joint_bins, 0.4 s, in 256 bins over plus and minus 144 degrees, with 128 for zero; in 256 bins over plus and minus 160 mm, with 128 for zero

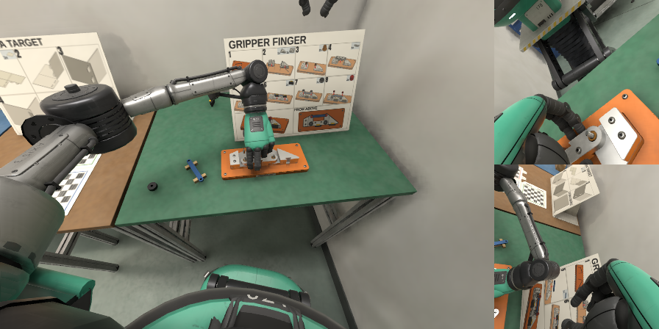R joints 117 23 -75 59 -65 86 149, 568 -39 353, 0 0 -100, 26 97 0, 7, tips 16 31 125, 15 63 125, 6 43 74, -10 41 66, -21 39 59. L joints 88 24 -86 76 116 -101 -112, 448 58 37, 1 -3 -100, 97 25 0, 32, tips 16 -25 124, 24 -71 125, 7 -71 125, -10 -43 56, -22 -41 51. Torso joints 229. Base. Camera 140 14 422, 59 12 -80, 17 -99 -2

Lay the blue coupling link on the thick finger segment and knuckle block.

128 128 128 128 128 128 128 19 128 128 128 128 128 128 128 128 128 128 128 128 128 128 128 129 128 127 128 129 128 128 87 127 129 129 128 129 128 127 128 129 128 131 133 128 129 133 128 128 128 128
